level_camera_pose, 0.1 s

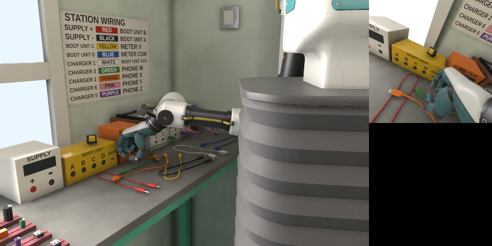R -176 328 892, -24 96 -17, -82 -10 56, 6, tips 18 32 105, 18 62 107, 7 43 73, -10 40 65, -22 39 58. Base. Camera 361, 0 23 97, 100 0 0
R456582473476596483418490556006t500500500i500500500m500500500r500500500l500500500 B500500500

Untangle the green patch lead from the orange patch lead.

R455582473476596484419489558008t500499501i500502501m500500502r500500501l500500501
